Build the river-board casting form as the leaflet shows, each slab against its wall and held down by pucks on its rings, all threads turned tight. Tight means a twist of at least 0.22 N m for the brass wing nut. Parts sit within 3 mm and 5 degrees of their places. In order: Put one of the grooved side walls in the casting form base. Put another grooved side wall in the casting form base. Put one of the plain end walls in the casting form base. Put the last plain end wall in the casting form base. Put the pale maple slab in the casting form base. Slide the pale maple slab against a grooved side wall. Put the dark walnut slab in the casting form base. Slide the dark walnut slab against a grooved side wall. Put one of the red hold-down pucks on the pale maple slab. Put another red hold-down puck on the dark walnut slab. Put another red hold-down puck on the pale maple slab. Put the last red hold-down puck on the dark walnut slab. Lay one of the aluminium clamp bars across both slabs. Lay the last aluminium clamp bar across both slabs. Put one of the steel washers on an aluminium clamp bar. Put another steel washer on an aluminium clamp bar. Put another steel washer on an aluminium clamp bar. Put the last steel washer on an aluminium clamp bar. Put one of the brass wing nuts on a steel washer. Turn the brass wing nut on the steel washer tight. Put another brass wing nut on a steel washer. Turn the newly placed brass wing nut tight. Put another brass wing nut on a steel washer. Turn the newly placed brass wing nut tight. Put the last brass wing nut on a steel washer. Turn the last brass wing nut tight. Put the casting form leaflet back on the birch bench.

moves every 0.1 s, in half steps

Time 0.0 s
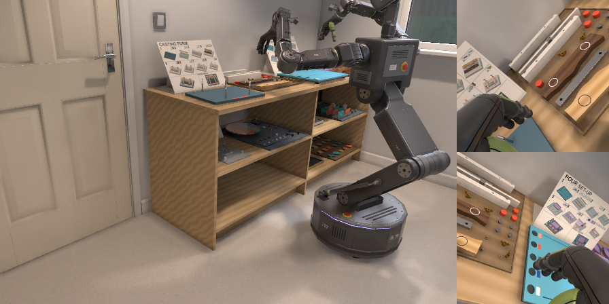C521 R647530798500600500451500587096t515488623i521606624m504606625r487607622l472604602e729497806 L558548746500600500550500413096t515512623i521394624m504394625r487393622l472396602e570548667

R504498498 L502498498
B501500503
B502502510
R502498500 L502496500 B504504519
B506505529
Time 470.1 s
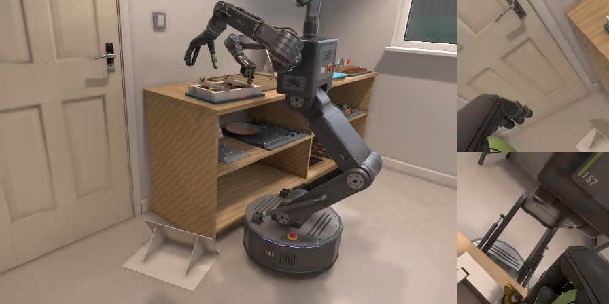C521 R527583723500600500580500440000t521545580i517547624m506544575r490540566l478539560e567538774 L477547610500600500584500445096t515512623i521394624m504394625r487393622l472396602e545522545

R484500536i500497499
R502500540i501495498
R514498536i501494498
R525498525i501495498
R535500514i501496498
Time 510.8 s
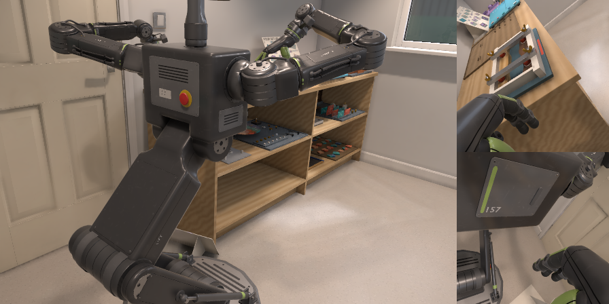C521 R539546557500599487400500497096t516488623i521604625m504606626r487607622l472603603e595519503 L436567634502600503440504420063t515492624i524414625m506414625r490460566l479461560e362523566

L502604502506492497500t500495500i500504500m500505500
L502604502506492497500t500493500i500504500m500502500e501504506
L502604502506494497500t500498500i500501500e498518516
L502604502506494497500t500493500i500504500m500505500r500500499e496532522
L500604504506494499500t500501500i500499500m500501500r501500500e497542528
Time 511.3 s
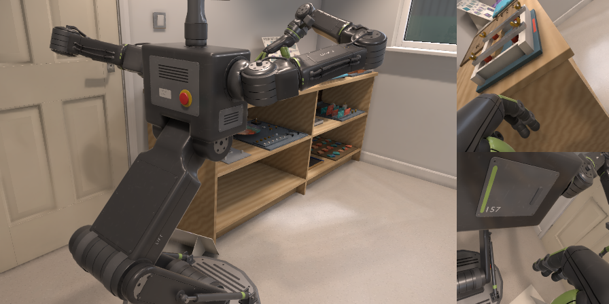C521 R539546557500599487400500497096t516488623i521604625m504606626r487607622l472603603e595519503 L436596635506599509446510417052t515486624i524419625m506419625r490460566l479461560e362526568

L500604504506494499500i500499500e497554528
L500604504506492497500t500503500i500498500r500500501e501568526
L502604502506492497500
L500604502506494499500
L500604502506494499500
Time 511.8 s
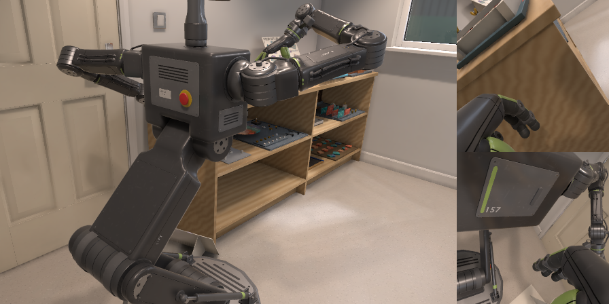C521 R539546557500599487400500497096t516488623i521604625m504606626r487607622l472603603e595519503 L436626637508599514452516414055t515488624i524418625m506418625r490460566l479461559e362543576

L498596502506494499500e518540542
L498572500504496500500e528492573
L500552498502496500500e539470589
L504546498502496498500e547480588
L504544500502496496500e550492580
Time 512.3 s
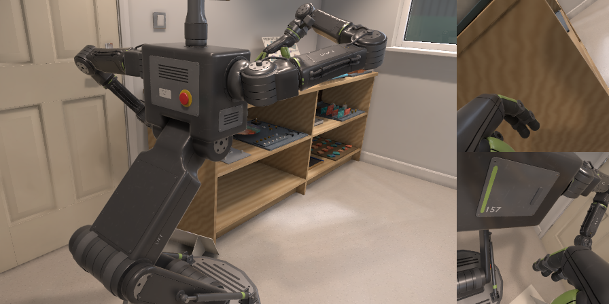C521 R540546557500599487400500497096t516488623i521604625m504606626r487607622l472603603e595519503 L436642638508598518455520413055t515488624i524418625m506418625r490460566l479461559e371544594

L502562502504496496500
L502586502504494496500e596536601
L504598502504494496500e596564581
L504598500504492496500e576582544
L502584498504492496500e552580518
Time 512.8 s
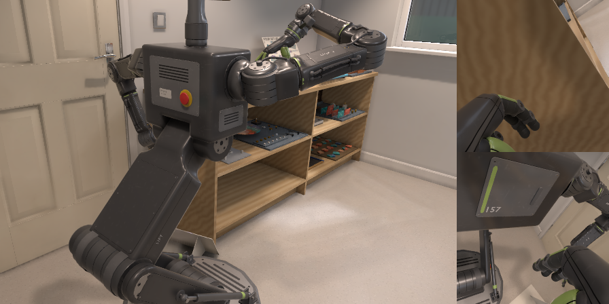C521 R540546557500599487400500497096t516488623i521604625m504606626r487607622l472603603e595519503 L437668640510597523461525412055t515488624i524418625m506418625r490460566l479461559e393556615

L500568496504494498500e534568502
L500548498e519550494
L498532500502498500500e509532493
L498516500
hold
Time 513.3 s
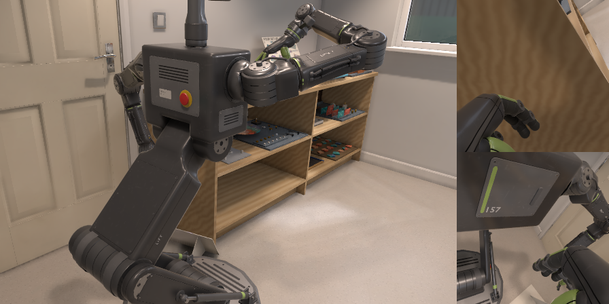C521 R540547557500599487400500497096t516488623i521604625m504606626r487607622l472603603e595519503 L437678640511596525463528411055t515488624i524418625m506418625r490460566l479461559e398569615

hold
hold
hold
hold
L500496498
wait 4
R500500498
R500504498 L500504498
R500512498e500512500 L500512498e500514500
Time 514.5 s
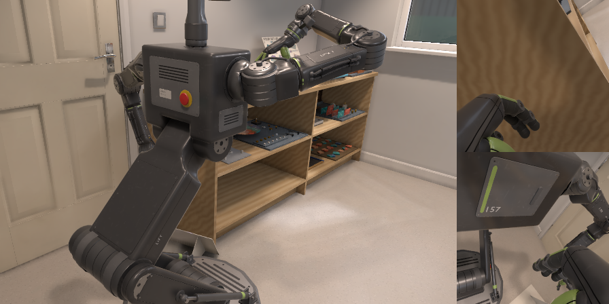C521 R540547557500599487400500497096t516488623i521604625m504606626r487607622l472603603e595519503 L437678640510596525463527411055t515488624i524418625m506418625r490460566l479461559e398569615

R500520498e500522500 L500518498e498522500
R500528496e500532500 L500526500e496528500
R500534496e500536500 L500532500e498536500
R500542498e500542500 L500542498e502544500
R500548498e502546500 L500548498e504548500
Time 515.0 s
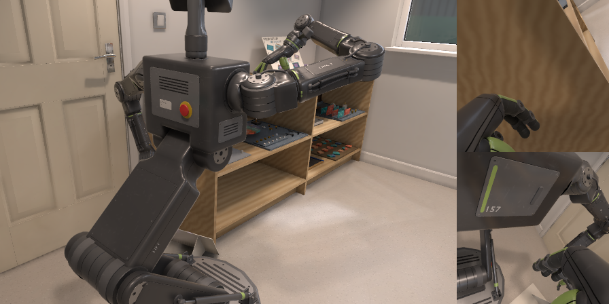C521 R539555557500599487400500497096t516488623i521604625m504606626r487607622l472603603e595528503 L437686640510596525463528411055t515488624i524418625m506418625r490460566l479461559e398578615

R502548498e502546500 L500548498e504548498
R502542498e500542500 L500540500e502542500
R500540498e500542500 L500540498e502542500
R500536496e500540500 L500536498e500540500
R500536498e500538500 L500536498e500538500
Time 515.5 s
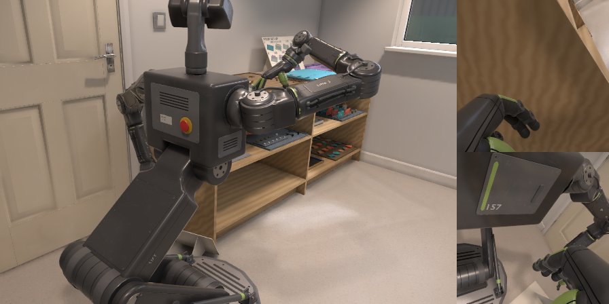C521 R540569557500599487400500497096t516488623i521604625m504606626r487607622l472603603e596540503 L436700640511596525463528411055t515488624i524418625m506418625r490460566l479461559e399590615

R500536498e500538500 L500534500e498538500
R500540498e500540500 L500538498e500540500
R500538498e500540500 L500538498e500540500
R502536498e500538500 L502536500e500538500
R502536498e500538500 L502534500e498538500
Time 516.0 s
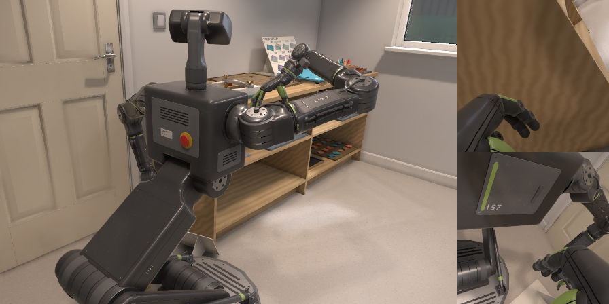C521 R539579557500599487400500497096t516488623i521604625m504606626r487607622l472603603e596551503 L437711640511596525463528411055t515488624i524418625m506418625r490460566l479461559e399601615

R500540498e500540500 L500538500e500540500
R500540498e500540500 L500540498e500540500
R502538498e500540500 L500538498e500540500
R502536498e500538500 L500534500e498538500
R500538498e500540500 L500536500e500540500
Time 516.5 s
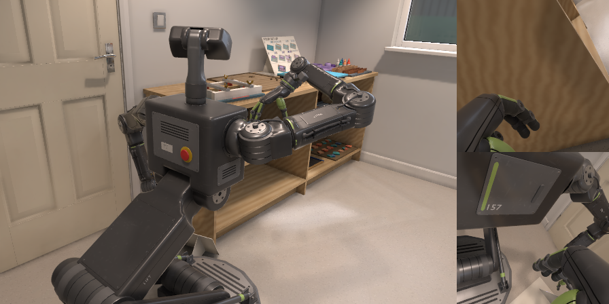C521 R540590557500599487400500497096t516488623i521604625m504606626r487607622l472603603e596562503 L436722640510596526463528411055t515488624i524418625m506418625r490460566l479461559e399612615

R500538498e500540500 L502538498e500540500
R502540498e500540500 L502538500e500542500
R502540500e500540500 L500540500e500540500
R500538500e500540502 L500536500e500538500
R500536498e500538502 L500536498e500538500
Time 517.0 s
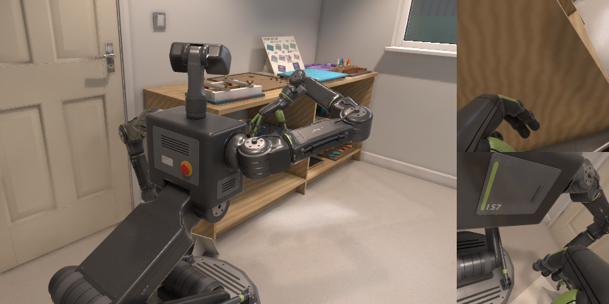C521 R539601557500599487400500497096t516488623i521604625m504606626r487607622l472603603e596573503 L437733640511596525463528411055t515488624i524418625m506418625r490460566l479461559e399623614

R500536498e500538500 L500534500e500538500
R502536498e500538500 L500534500e500536500
R502536498e500536500 L500534500e500536500
R502536498e500536500 L500536498e500538500
R500536500e500536500 L502536498e500538500
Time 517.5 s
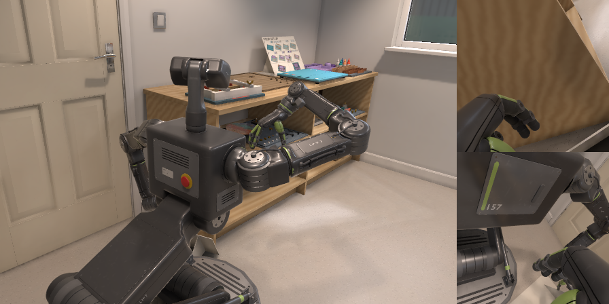C521 R540612557500599487400500497096t516488623i521604625m504606626r487607622l472603603e596583503 L437743640511596526463528411055t515488624i524418625m506418625r490460566l479461559e399634614

R500534500e500536502 L500534500e500536500
R500534498e500536500 L500532500e500534500
R502530498e498532500 L500528500e498530502
R502522498e498528500 L500520500e492524501
R500512500e498518502 L500512500e494516499
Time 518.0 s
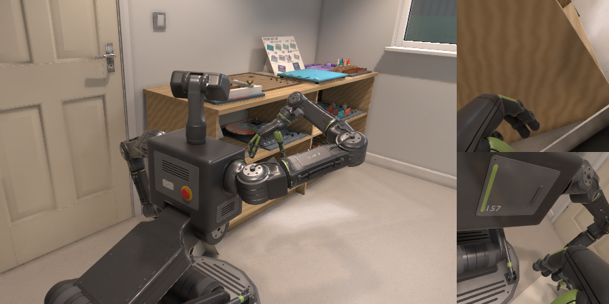C521 R540620557500599487400500497096t516488623i521604625m504606626r487607622l472603603e596592503 L437752640510596525463527411055t515488624i524418625m506418625r490460566l479461559e398642615

R500504500
hold
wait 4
R502500498
hold
hold
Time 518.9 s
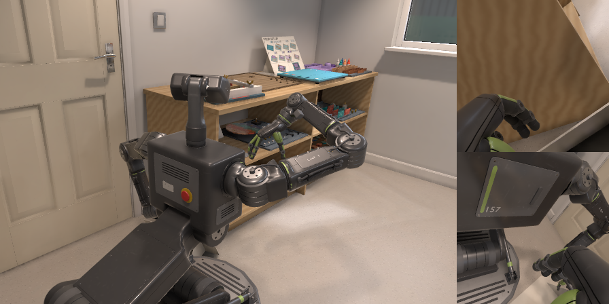C521 R539621557500599487400500497096t516488623i521604625m504606626r487607622l472603603e595593503 L437752640510596526463528411055t515488624i524418625m506418625r490460566l479461559e398643615

hold
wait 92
L505512511504500498500t500496500i500504500m500504500
L508528523506500497500t500488500i500512500m500512500e513536491
L509536529508500497500t500488500i500512500e514544485
L507536529508500497500t500495499i500502499m500502499r500500499e516546484
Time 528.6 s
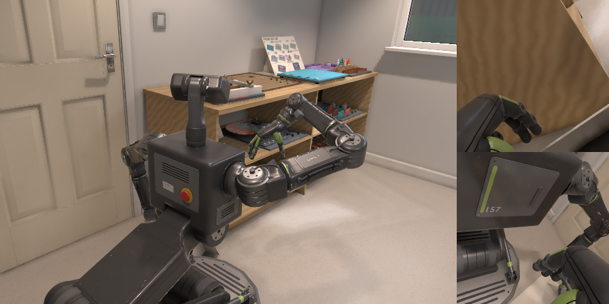C521 R539621557500599487400500497096t516488623i521604625m504606626r487607622l472603603e595593503 L438758644512595529463532413037t515480625i524427626m506428625r490460566l479461559e400649613

L511534527508502497500t501481496i499508498m500508497r500500498l500499498
L509534525508502497500t500498500i500503500m500503500r500500499l500499500
L508530521t501484497i499511499m500510498r500500498l500499499
L506524515t499507502i500499501m500498502r500500501l500500501
L505522513
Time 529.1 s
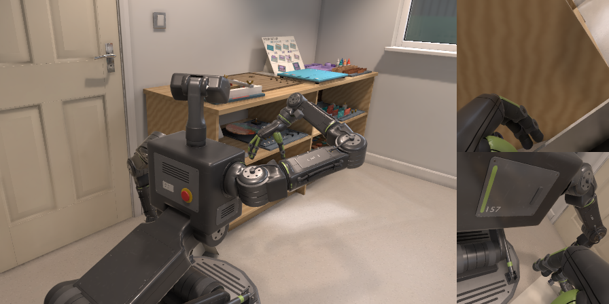C521 R539621557500599487400500497096t516488623i521604625m504606626r487607622l472603603e595593503 L440767651515593534463537415016t516466623i523435624m506435624r490460564l478460559e407659610

L505524513
L505520513
L505516509
L504508504
hold
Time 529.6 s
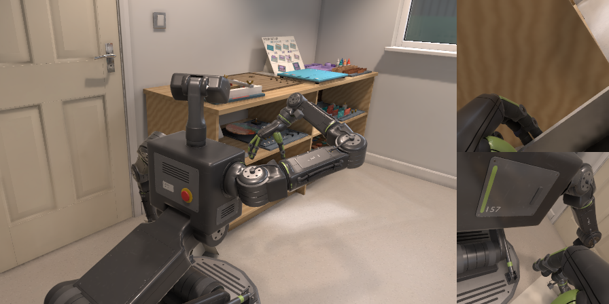C521 R540621557500599487400500497096t516488623i521604625m504606626r487607622l472603603e595593503 L441772654515593534463537415030t514475625i523431625m506430626r490460566l478461559e411665608

hold
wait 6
Lt501495500i500503500m500504500
Lt501494500i500504500m500506500
Lt500494500i500505500
Lt500495500i500505500m500506500
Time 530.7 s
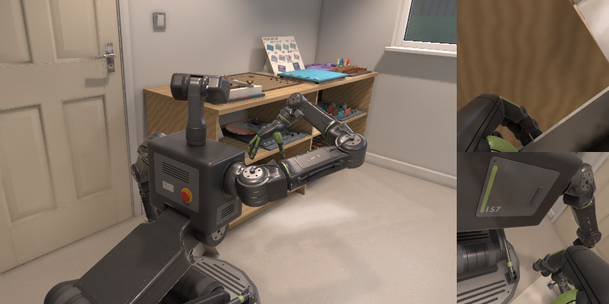C521 R539621557500599487400500497096t516488623i521604625m504606626r487607622l472603603e595593503 L441772654515593534463537415020t515470625i523434625m506435626r490460566l478461559e411665608

Lt500496500i500505500m500506500
Lt500495500i500505500m500506500
Lt500495500i500505500m500501499
Lt500495500i500505500
Lt500495500i500500499
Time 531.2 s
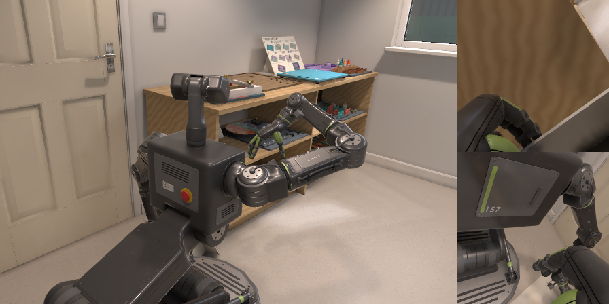C521 R540621557500599487400500497096t516488623i521604625m504606626r487607622l472603603e595593503 L442772654515593534463537415009t515463625i524440626m506439625r490460566l478461559e411664608

Lt500495500i500499500
Lt500495499
Lt500493497i499506499m500503499l501500500
Lt502481491i498513496m500510496r500499498l501500498
Lt504469482i497520492m499517492r500500497
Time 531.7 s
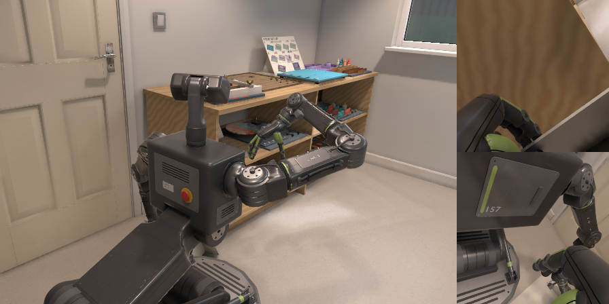C521 R540621557500599487400500497096t516488623i521604625m504606626r487607622l472603603e595593503 L441772654515593534463537415000t515456623i523441626m506441625r490460565l479461559e411665608

Lt506465477i496522490m499518490l501500497
Lr500500497
Lt505465477r500500497l501500498
Lm500515492l500500498
Lr500500497l500500498
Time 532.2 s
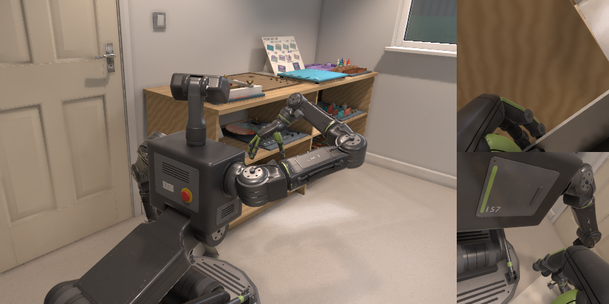C521 R539621557500599487400500497096t516488623i521604625m504606626r487607622l472603603e595593503 L441772654515593534463538415000t517456623i529444625m504444623r490460561l479461555e411665608

hold
Lt504463476m504515492r500499497l500499498
hold
Lt503463476i490521490l500499498
Lm496513493r499499498
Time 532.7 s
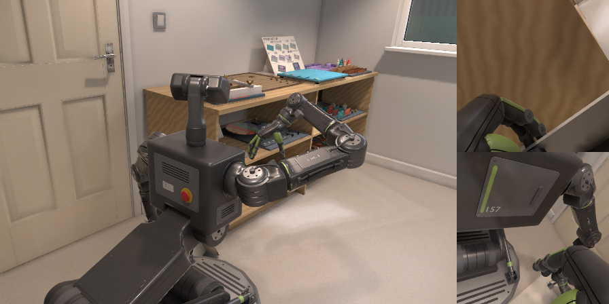C521 R539621557500599487400500497096t516488623i521604625m504606626r487607622l472603603e595593503 L441772654515593535463538415000t519456623i529444625m510444623r490459558l479460553e411665608

hold
L498496500498500502500l500499499
L496494498496500504500t506464477i496521490m499515493r500498499
L496492496496500504500
L498488496496500502500
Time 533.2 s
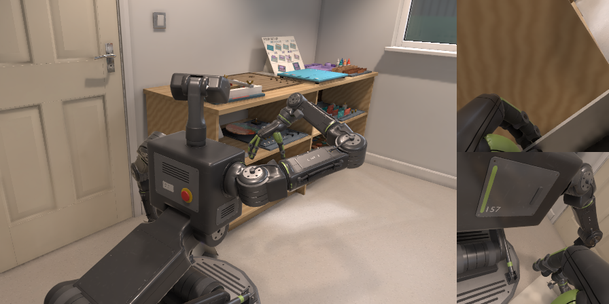C521 R539621557500599487400500497096t516488623i521604625m504606626r487607622l472603603e595593503 L441772653514594532463535414000t515455623i522443625m506443624r490458556l478458551e410663609

L498488498494500501500
L498488498494500503500
L498488496496500504500
L498488496496500502500
L499490494494500501500
